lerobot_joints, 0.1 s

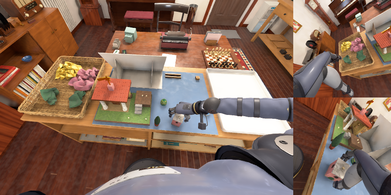R joints 47 76 -92 119 59 -21 -4, 360 -253 79, 1 0 -100, 58 81 1, 74, tips 15 2 125, 24 91 126, 6 91 126, -10 40 66, -21 39 59. L joints 7 72 39 117 80 -103 16, 398 463 464, 0 0 -100, -100 0 0, 96, tips 15 12 123, 21 -106 124, 4 -106 125, -13 -107 122, -28 -104 102. Torso joints 834. Base. Head -11 56. Camera 120 -14 713, 55 -11 -83, -20 -98 0
{"right_j1.pos": 47.2, "right_j2.pos": 76.3, "right_j3.pos": -92.5, "right_j4.pos": 118.6, "right_j5.pos": 59.0, "right_j6.pos": -20.7, "right_j7.pos": -4.2, "right_grip.pos": 77, "right_thumb_x.pos": 14.8, "right_thumb_y.pos": 2.3, "right_thumb_z.pos": 124.5, "right_index_x.pos": 23.5, "right_index_y.pos": 91.0, "right_index_z.pos": 125.8, "right_middle_x.pos": 6.4, "right_middle_y.pos": 90.8, "right_middle_z.pos": 125.6, "right_ring_x.pos": -9.8, "right_ring_y.pos": 39.9, "right_ring_z.pos": 65.6, "right_little_x.pos": -21.0, "right_little_y.pos": 38.8, "right_little_z.pos": 59.2, "left_j1.pos": 6.5, "left_j2.pos": 72.4, "left_j3.pos": 38.5, "left_j4.pos": 117.4, "left_j5.pos": 79.5, "left_j6.pos": -102.8, "left_j7.pos": 16.2, "left_grip.pos": 100, "left_thumb_x.pos": 15.0, "left_thumb_y.pos": 12.0, "left_thumb_z.pos": 123.1, "left_index_x.pos": 21.1, "left_index_y.pos": -105.6, "left_index_z.pos": 124.2, "left_middle_x.pos": 4.0, "left_middle_y.pos": -106.2, "left_middle_z.pos": 125.3, "left_ring_x.pos": -12.6, "left_ring_y.pos": -106.9, "left_ring_z.pos": 121.5, "left_little_x.pos": -28.1, "left_little_y.pos": -104.4, "left_little_z.pos": 102.2, "t1.pos": 833.9, "forward.pos": 0.0, "left.pos": 0.0, "turn_left.pos": 0.0, "pan.pos": -11.5, "tilt.pos": 56.1}

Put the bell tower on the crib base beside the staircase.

{"right_j1.pos": 47.0, "right_j2.pos": 76.3, "right_j3.pos": -92.4, "right_j4.pos": 118.6, "right_j5.pos": 58.7, "right_j6.pos": -20.7, "right_j7.pos": -4.1, "right_grip.pos": 75, "right_thumb_x.pos": 14.8, "right_thumb_y.pos": 4.4, "right_thumb_z.pos": 124.5, "right_index_x.pos": 23.5, "right_index_y.pos": 90.1, "right_index_z.pos": 125.8, "right_middle_x.pos": 6.4, "right_middle_y.pos": 88.9, "right_middle_z.pos": 125.7, "right_ring_x.pos": -9.9, "right_ring_y.pos": 39.8, "right_ring_z.pos": 65.6, "right_little_x.pos": -21.3, "right_little_y.pos": 39.1, "right_little_z.pos": 58.9, "left_j1.pos": 6.5, "left_j2.pos": 72.5, "left_j3.pos": 38.5, "left_j4.pos": 117.4, "left_j5.pos": 79.6, "left_j6.pos": -102.8, "left_j7.pos": 16.2, "left_grip.pos": 100, "left_thumb_x.pos": 15.0, "left_thumb_y.pos": 12.0, "left_thumb_z.pos": 123.1, "left_index_x.pos": 21.1, "left_index_y.pos": -105.6, "left_index_z.pos": 124.2, "left_middle_x.pos": 4.0, "left_middle_y.pos": -106.2, "left_middle_z.pos": 125.3, "left_ring_x.pos": -12.6, "left_ring_y.pos": -106.9, "left_ring_z.pos": 121.5, "left_little_x.pos": -28.2, "left_little_y.pos": -104.4, "left_little_z.pos": 102.2, "t1.pos": 833.9, "forward.pos": 0.0, "left.pos": 0.0, "turn_left.pos": 0.0, "pan.pos": -11.5, "tilt.pos": 56.1}
